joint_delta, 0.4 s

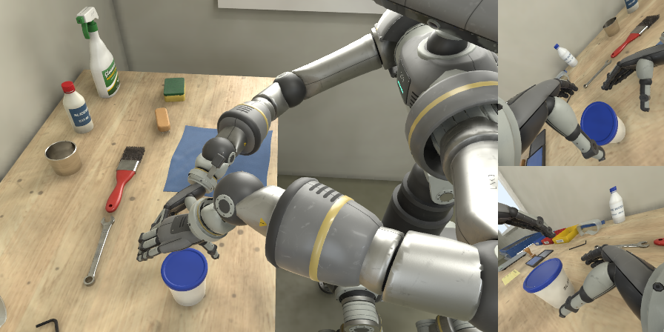R joints 76 -1 -74 68 -121 23 -108, 636 284 69, -22 87 -43, 97 25 -1, 81, tips 13 -10 103, 18 89 104, 3 90 105, -11 90 102, -24 88 86. L joints -36 107 48 109 74 -48 39, 617 357 138, 5 0 -100, -100 6 -5, 81, tips 13 20 98, 18 -98 99, 3 -99 100, -11 -99 97, -24 -97 79. Torso joints 215. Camera 483 703 696, 4 -71 -70, -100 -6 1

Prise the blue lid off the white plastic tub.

R496494498488505487493500 L499500500501497501502500t500500500i500500500m500500501r500499500l500500500
